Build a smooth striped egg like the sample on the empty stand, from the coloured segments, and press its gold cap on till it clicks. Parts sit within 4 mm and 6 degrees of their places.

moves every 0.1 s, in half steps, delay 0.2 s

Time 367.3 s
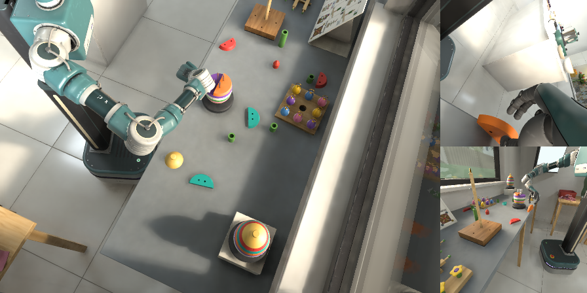C568 R482798444520591537418496556033t515523624i524571626m506570625r490540566l479539560e452730351

R502516508
R502514508
R501512506
R501510506
R501508506
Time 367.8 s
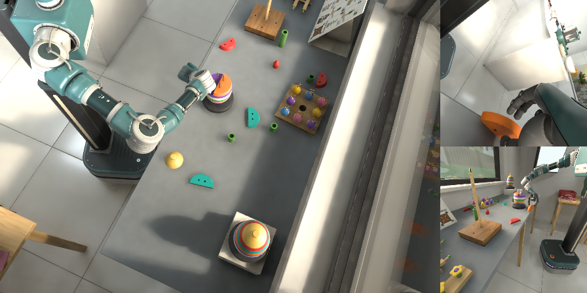C568 R483802446520591537418496556033t515523624i524571626m506570625r490540566l479539560e453732353

R500504504
R499502503
hold
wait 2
Rt500506500i500494500m500495500
hold
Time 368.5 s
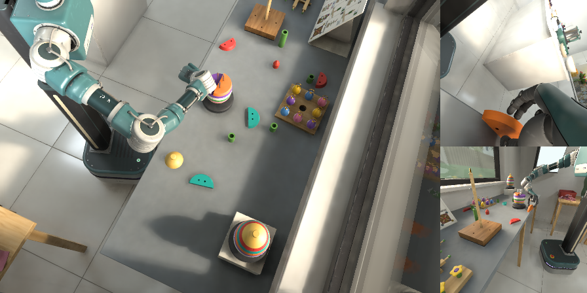C568 R484803446521591537418496556033t515523624i524571626m506570625r490540566l479539560e453734355

Ri500494500m500495500
Rt500505500i500494500m500495500
Rt500504500i500494500m500495500
Rt500504500i500494500m500495500
Rt500505500i500494500m500495500
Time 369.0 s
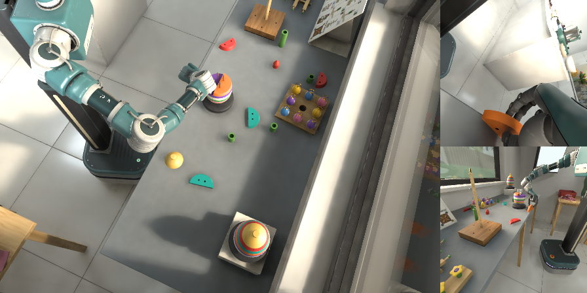C568 R484803446521591537418496556016t515531624i524561626m506563625r490540566l479539560e453734355

Rt500505500m500495500
Rt500503499i500498499m500499499
Rt501507497i499496498m500498498r500500498l500500499
Rt501511496i499495497m500497497r500500497l501500497
hold
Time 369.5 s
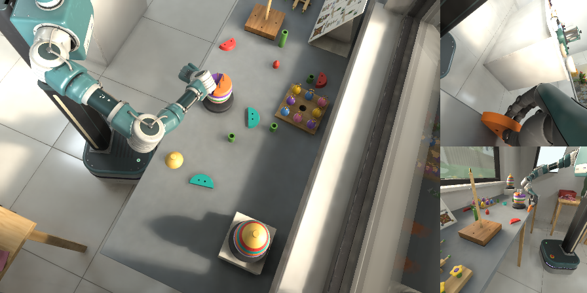C568 R484803446521591537418496556011t515532625i524558626m506559626r490540566l479539560e453734355

Ri499494498m499495498r500500497l501501497
Rm499495499r500500497l501501497
hold
Rt502510497r500500497l500500498
hold
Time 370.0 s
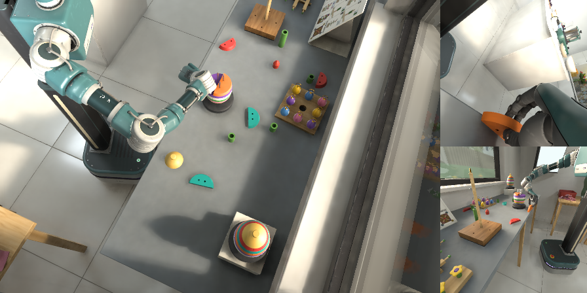C568 R484803446521591537418496556010t515534624i524558625m506559625r490540561l479540555e453734355

Rr500501497l500500498
hold
hold
Rm500496498r500501498l500501499
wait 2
R498488501t501505499i499497499m500498499e504488498
R498476501499498498500t499500500i500499500m500500501r500500501l500499501
R498464501497498493500t500499500i500501500m500501500
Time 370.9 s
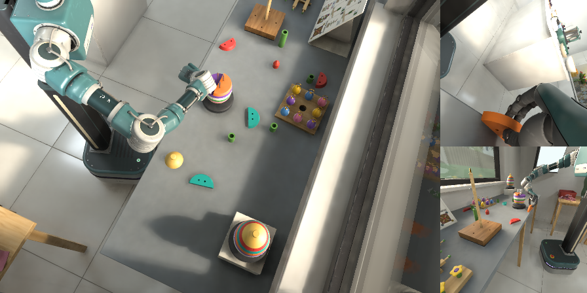C568 R484803446521591537418496556010t515533624i524558625m506559625r490542556l479541552e453734355

R496460500494500487500t500499500i500502500m500502500
R495462498491500480500t500498500i500503500m500502500
R494468496486498474500t500497500i500503500m500503500
R495472498484496470500t500492500i500510500m500508500r500499502l501500502e508448494
R495474498484496470500t500487500i500514500m500513500r500497503l500500503
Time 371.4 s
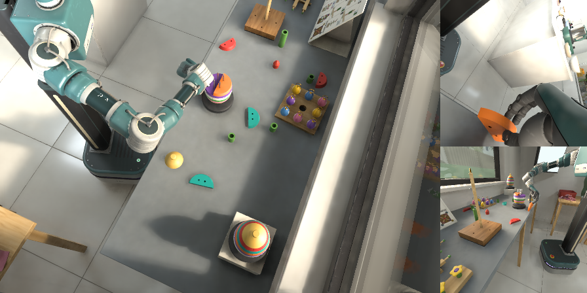C568 R484795446529590533417506556014t515531624i524560626m506561625r490542557l478540552e453726352

R495474498484498470500t500483500i500518500m500517500r500499506
R494474496482498471500t500482500i500518500m500518500
R494472496482498471500t500482500i500518500m500518500l500500502
R495472498484498470500t501482500i500518500m500518500r500500502
R495474498484496470500t501484500i499514500m500518500r500500502
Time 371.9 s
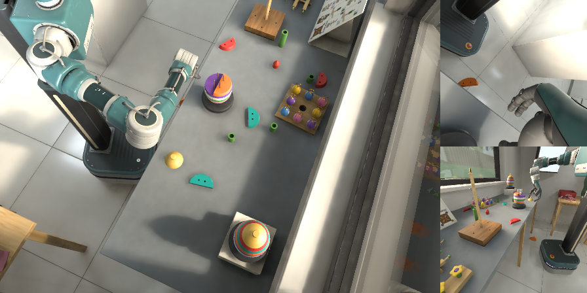C568 R484786444555581520423540549057t514510625i524583626m506582626r490540563l478540555e456711351

R494476496484496470500t500486498i499513498m500515499r500500502l501500502e508468514
R494476496484498470500
R495474498483498468500i500506499
R495474498483498468500l500500501
R497474497484498470500
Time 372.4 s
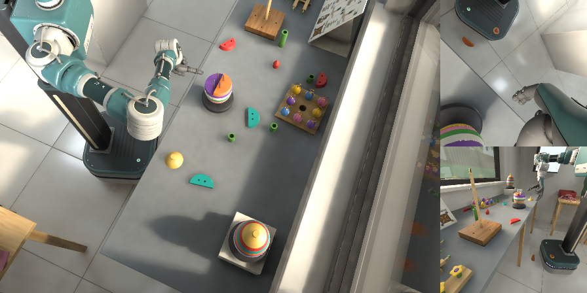C568 R484780442574566511436565540096t515490623i523603625m506605625r490540566l479540558e458704354

R498476495482498471500l500499501
R503476492482498471500
R510476489484498470500
R516476486484498470500
R524474480483498468500
